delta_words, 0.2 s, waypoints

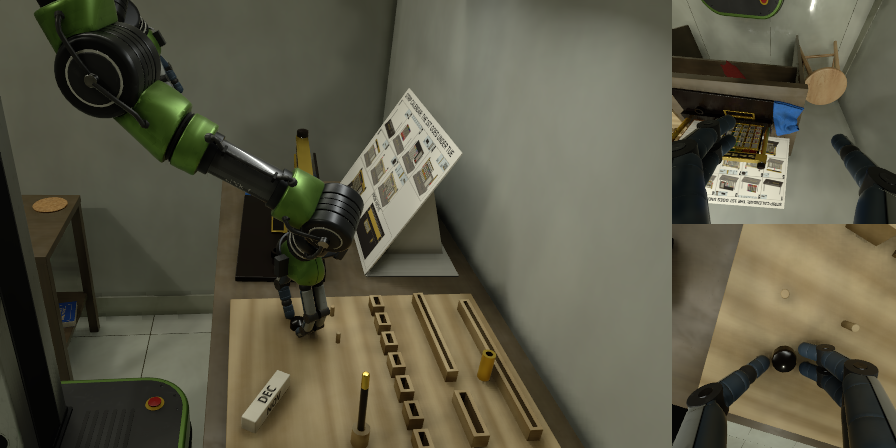R -19 597 757, 0 100 -1, 62 -1 -79, 31, tips 0 -24 146, 12 24 147, -12 23 146. L -331 381 1251, 47 88 5, -13 1 99, 105, tips 0 62 146, 12 -60 147, -12 -61 147. Base. Camera 1423, 4 48 88, 100 -7 0

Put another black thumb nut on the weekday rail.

R left 1 close 1t500500500i500500500m500500500 L right 0t500500500i500500500m500500500 B500500500
